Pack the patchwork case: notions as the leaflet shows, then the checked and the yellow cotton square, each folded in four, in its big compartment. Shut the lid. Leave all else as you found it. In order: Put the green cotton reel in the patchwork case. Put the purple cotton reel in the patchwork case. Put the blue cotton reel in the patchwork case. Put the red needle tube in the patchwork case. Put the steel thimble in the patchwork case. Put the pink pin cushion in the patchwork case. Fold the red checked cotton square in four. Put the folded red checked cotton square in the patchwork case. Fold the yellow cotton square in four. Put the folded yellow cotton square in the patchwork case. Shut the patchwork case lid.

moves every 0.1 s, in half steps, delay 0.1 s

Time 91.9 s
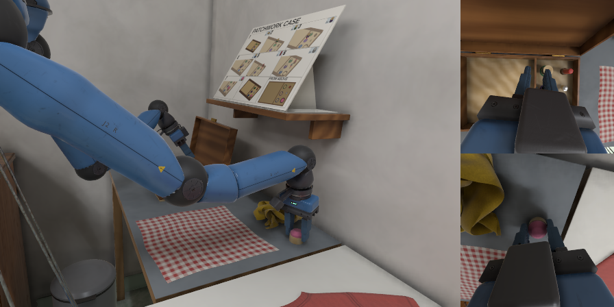C513 R554598430511599513575500434038e480543379 L465573534554582519532500405028e393567468

R491458505
R461464523498494501500
R432480543499488503500
R416492553499488504500
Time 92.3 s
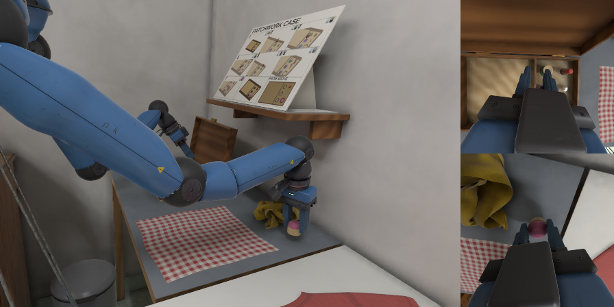C513 R548591434511599513577500436038e476545381 L465573534554582519532500405028e393567468

R413496556499488504500
R413500556499486503500
R412500554499486503500 L500498500
R412498554499486504500
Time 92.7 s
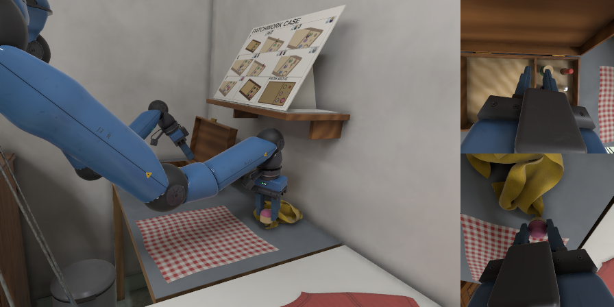C513 R529590446507599513583501444038e466550386 L465573534554582519532500405028e393567468

R412496554499486504500
R412496554499486504500
R415496555499486504500
R416496557501486502500
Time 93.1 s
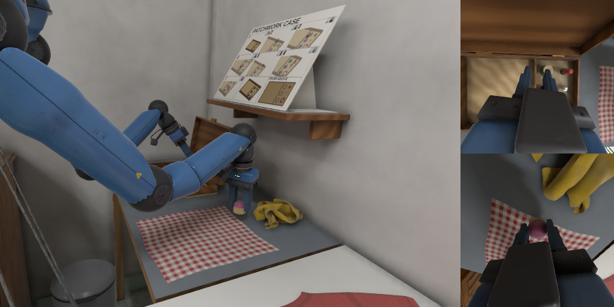C513 R509589458503599513589503454038e459551391 L465573534554582519532500405028e393567468

R416494557501486502500
R416494557501486502500
R416492559502484499500
R419488560502484499500
